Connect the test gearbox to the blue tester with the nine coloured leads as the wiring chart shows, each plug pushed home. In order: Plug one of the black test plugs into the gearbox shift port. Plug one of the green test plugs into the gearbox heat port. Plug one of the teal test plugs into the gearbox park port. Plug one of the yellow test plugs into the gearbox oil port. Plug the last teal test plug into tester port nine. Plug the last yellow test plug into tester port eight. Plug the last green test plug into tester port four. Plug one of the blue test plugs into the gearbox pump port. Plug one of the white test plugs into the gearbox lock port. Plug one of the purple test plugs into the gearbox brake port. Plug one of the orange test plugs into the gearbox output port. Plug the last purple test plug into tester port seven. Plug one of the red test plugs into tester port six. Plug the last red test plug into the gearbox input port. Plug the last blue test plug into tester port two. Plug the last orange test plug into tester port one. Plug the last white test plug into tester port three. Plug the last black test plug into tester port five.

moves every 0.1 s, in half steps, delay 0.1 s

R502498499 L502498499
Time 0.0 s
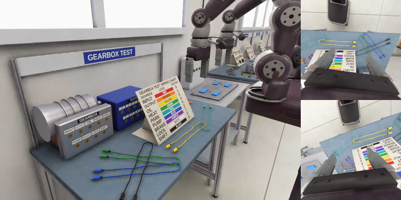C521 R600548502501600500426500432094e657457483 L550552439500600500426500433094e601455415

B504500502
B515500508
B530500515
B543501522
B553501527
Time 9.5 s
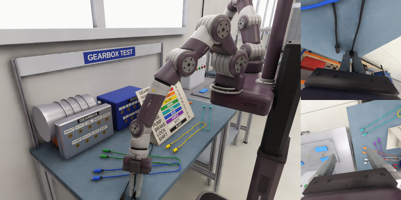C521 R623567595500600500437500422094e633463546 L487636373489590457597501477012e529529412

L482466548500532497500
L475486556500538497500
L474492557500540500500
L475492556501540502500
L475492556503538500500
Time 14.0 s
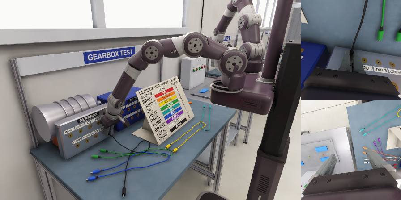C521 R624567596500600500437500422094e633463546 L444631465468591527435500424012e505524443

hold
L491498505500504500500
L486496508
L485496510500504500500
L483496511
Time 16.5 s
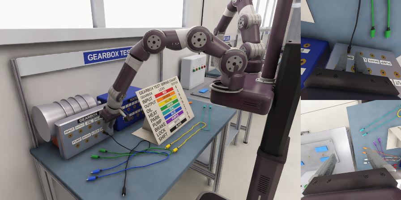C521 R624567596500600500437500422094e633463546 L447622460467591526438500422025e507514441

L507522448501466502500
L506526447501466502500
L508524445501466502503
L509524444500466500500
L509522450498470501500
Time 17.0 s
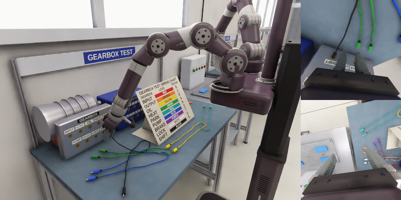C521 R623567596500600500437500422094e633463546 L449628444459590515467500406028e510518435

L506516469498480501500
L503506488
L500498497501498502500
hold
L502496499500500500500
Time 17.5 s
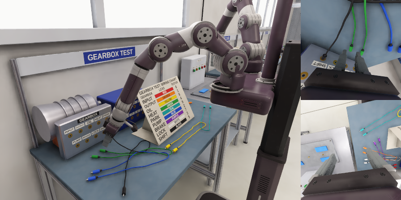C521 R623568596500600500437500422094e633463546 L449631440457590511476500403028e512520433

hold
hold
hold
L481522505
L465542507
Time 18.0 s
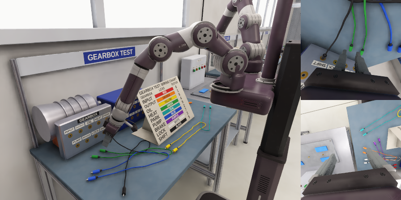C521 R624567596500600500437500422094e633463546 L447632441457590511476500403028e510522434

L474548506
L487538500
L499526498
L503516498
hold
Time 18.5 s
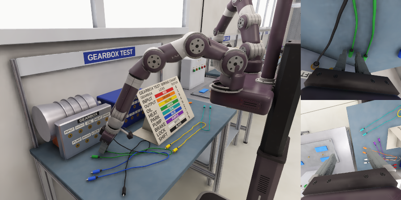C521 R623567596500600500437500422094e633463546 L444642441458590511476500403028e506531434

hold
L500498500
L500498500500500500472
hold
hold
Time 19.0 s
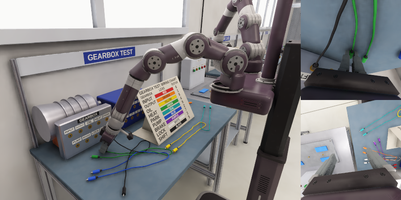C521 R623567596500600500437500422094e633463546 L443642441458590511476500403013e506531434

hold
L503498500
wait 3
L503452500
L504408505500504500500
L508392517500518500500
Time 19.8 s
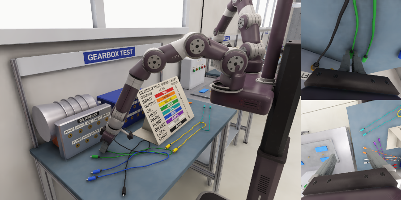C521 R623567596500600500437500422094e633463546 L443636442457590511475500403012e507523434

L516404530500532497500
L517408538499538496500
L517410540499538496500e513422507
L517410540500538497500e523434507
L517414538500536497500
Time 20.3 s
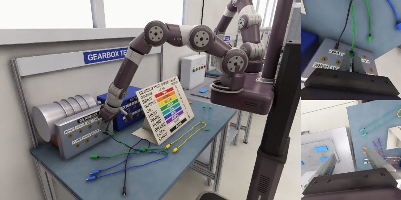C521 R623568596500600500437500422094e633463546 L446613449462590520452500412012e508504436

L512444524499524498500
L505476509
hold
hold
L502498499
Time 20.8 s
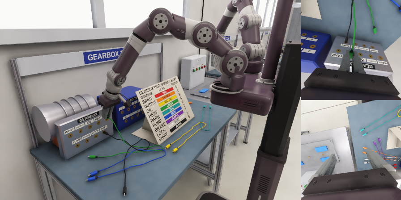C521 R623567596500600500437500422094e633463546 L448602454467591526438500422012e512496437

hold
hold
hold
hold
L492522506499502498500
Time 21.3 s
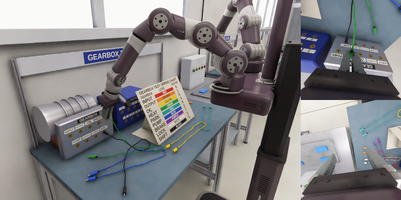C521 R623567596500600500437500422094e633463546 L448602454467591526438500422012e512496437

L484546512499504498500
L480558516500504500500
L480554516
L481534515
L484514512
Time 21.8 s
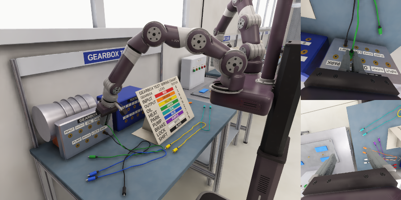C521 R623567596500600500437500422094e633463545 L443614458469591526436500423012e506508439

L487502510
L491498507
L491498507
L491496507
hold
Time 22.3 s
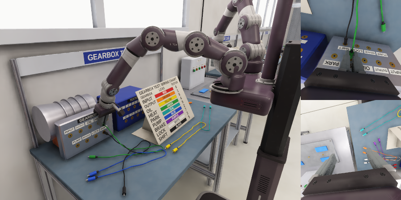C521 R624567596500600500437500422094e633463545 L440615460469591526436500423012e505511440

hold
hold
L492496506500502500500
L489496509
L487496510
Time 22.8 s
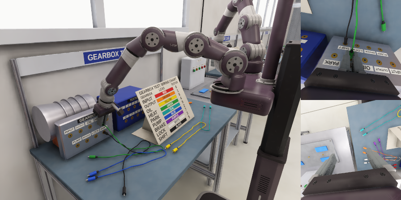C521 R624567595500600500437500422094e633463546 L439615461470592526435500424012e505512441

L486498511
L484498512
hold
L491496507
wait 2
L497496502
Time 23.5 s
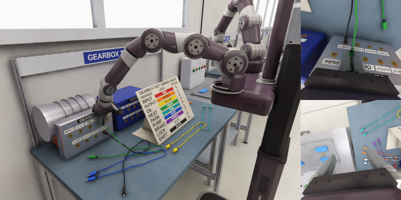C521 R624567595500600500437500422094e633463546 L439615461470592525435500424012e504513441

L503496498
L506496498
L506496498501500502513
hold
hold
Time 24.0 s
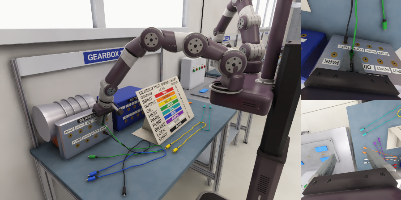C521 R623568596500600500437500422094e633463546 L439615461469591526435500424024e505511441

hold
hold
hold
L517456489500502500500
L536414481500504500500
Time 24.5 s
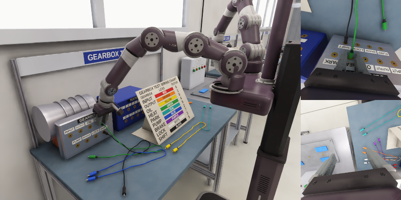C521 R623567596500600500437500422094e633463546 L439615461469591526435500424025e505511441

L553394486500508500500
L563398499500514500500
L568406512500518500500
L575414520500522497500
L581422528500524497500
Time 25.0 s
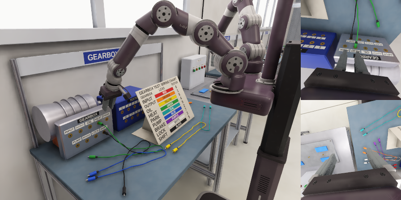C521 R624567596500600500437500422094e633463546 L453589460471591530428499431025e520484439

L589428534500524497500
L596440541502524499500
L600452545502524499500
L602466551500524497500
L603474556500524497500
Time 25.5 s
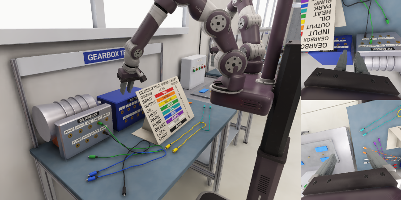C521 R624567596500600500437500422094e633463546 L474574469476591535416499446025e534470441

L603484559502524499500
L601490560502524499500
L603498561500522497500
L603502561502522499500
L601510563502522499500
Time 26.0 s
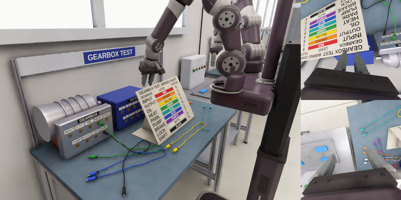C521 R624568596500600500437500422094e633463546 L500570484484591538407499463025e549463446

L598514562502520499500
L598518562503520498500
L597522564503520498500
L595526562502520499500
L595530562502518499500
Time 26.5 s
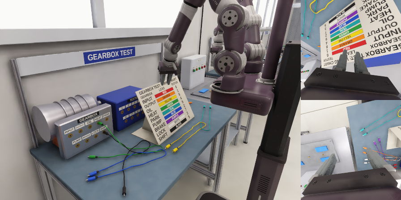C521 R624568596500600500437500422094e633463546 L527575503492591541402499482025e560464455

L593532562502518499500
L593534562502518499500
L590536561502518499500
L590540561503518498500
L589544560503516498500
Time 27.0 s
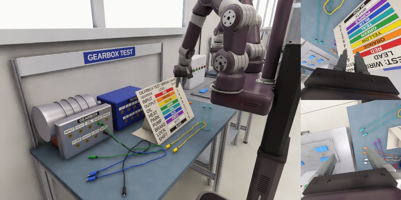C521 R624568596500600500437500422094e633463546 L551584519498591542400499497025e567473465

L587546558502516499500
L585548558502516499500
L583550559502514499500
L583552559503514498500
L582554558503514498500
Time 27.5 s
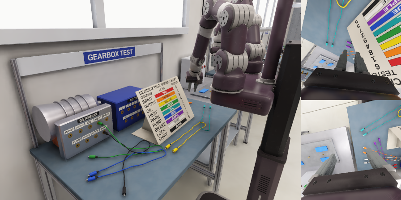C521 R624568596500600500437500422094e633463546 L573598536504591542401499510025e576487478

L579556557502512499500
L579560557502512499500
L577560559502512499500
L576562557503512500500
L575564558503512500500
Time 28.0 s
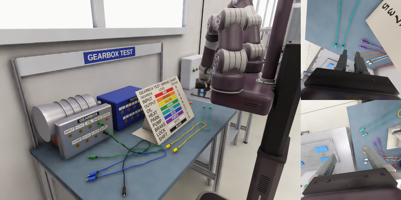C521 R624568596500600500437500422094e633463545 L593614551509591541402500521025e586503493

L575564558503512498500
L573562557503510498500
L568558553502510499500
L545538534
L519514511
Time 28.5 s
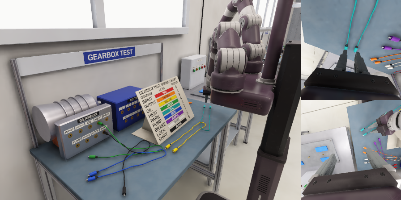C521 R624568596500600500437500422094e633463545 L610629565512590541404500529025e595517505

hold
hold
hold
hold
hold
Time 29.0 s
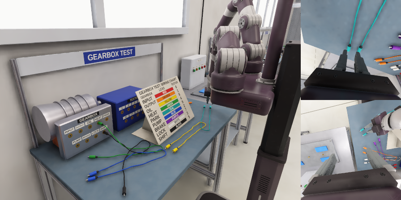C521 R624568596500600500437500422094e633463545 L612631566513590541405500530025e596519506

hold
hold
L498498494
hold
L499498496
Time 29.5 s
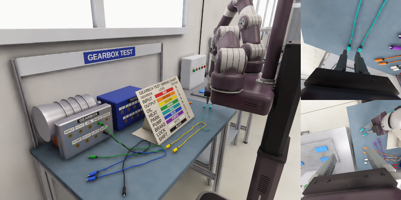C521 R624568596500600500437500422094e633463545 L612631566513590541405500530025e596520506

hold
hold
L514518517503502500500
L526538533503504500500
L522544524
L509538508
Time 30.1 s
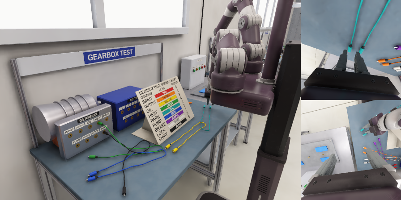C521 R624568596500600500437500422094e633463545 L615636570514590542405500532025e598526510

L501526502
L500516497
L500506497
L500500497
hold
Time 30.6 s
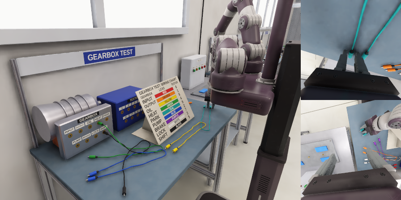C521 R624568596500600500437500422094e633463545 L616642571514590542405500532025e598531510

L500498497500500500475
hold
hold
hold
hold
hold
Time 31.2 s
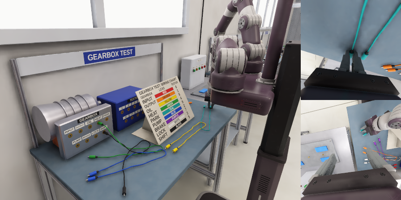C521 R624568596500600500437500422094e633463545 L616642571514590542405500532013e598531510

L493456488
L484420477
L467428455
L451462432
L440478418
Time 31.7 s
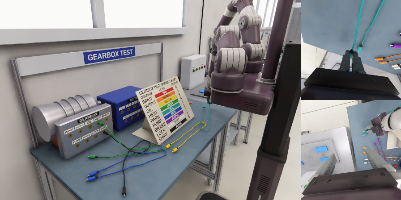C521 R624568596500600499437499422094e633463545 L610629564514589543405500532013e594518502

L433484413498498501500
L431486410
L429488408
L431488410
L431488410498498501500
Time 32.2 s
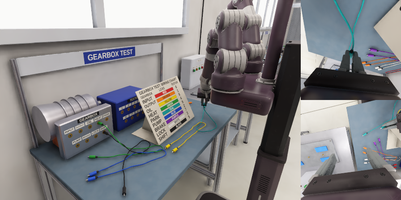C521 R624568596500600499437499422094e633463546 L593625544514589543405500531013e584513487

Re500500500 L431486410500496500500e458468457
Re499500498 L428488409e456464471
Re502500499 L427488412498496501500e453464476
Re502500499 L427488412498496501500e448466480
Re502500499 L427486412498494501500e442468482
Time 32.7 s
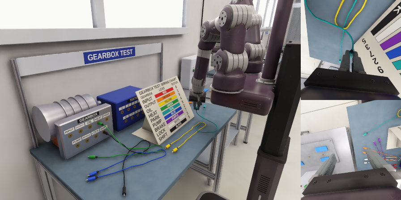C521 R624568596500600500437500422094e633463545 L573622519512589543404500528013e570503475

Re500502500 L427488412498494501500e435474480
Re500502500 L427488412498492501500e434480468
L427490412498492501500e437484453
L426490411498490501500
L425490412498488501500
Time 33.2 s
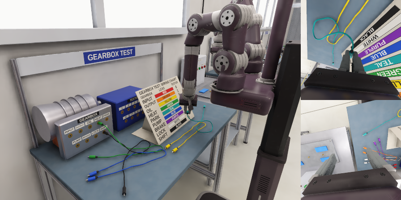C521 R624568596500600499437500422094e633463546 L554619498510589544402500522013e553498465

L426490413498486501500
L424492415498486501500
L423494416498484501500
L420494416498482501500
L420494416498480501500
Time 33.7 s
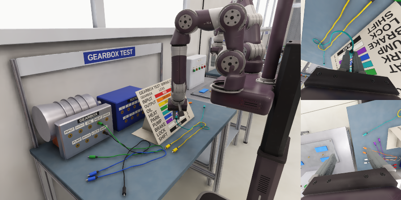C521 R624568596500600499437500422094e633463546 L533616476504589545400500509013e537496447

L421496417497478500500
L420498416497478500500
L420498416498478501500
L415502422498476501500
L409506434498472501500
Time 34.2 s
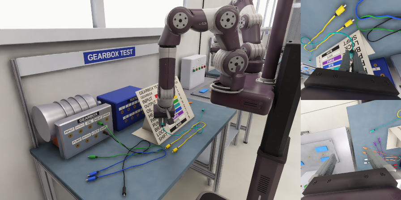C521 R623568596500600499437500422094e633463546 L514616457496589545400500492013e528496433

L401502456498468501500
L393490478498466501500
L392478499498464501500
L399472514498462501500
L406466524500460500500
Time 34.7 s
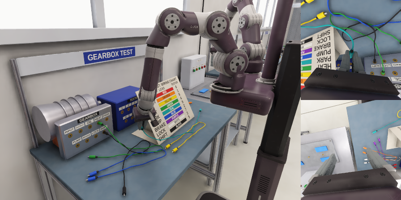C521 R623567596500600500437500422094e633463546 L488614451484590541407500464013e519497428

L411464530501460502500
L417464530501460502500
L419462534500462503500
L423462535500462503500
L425464537501462502500
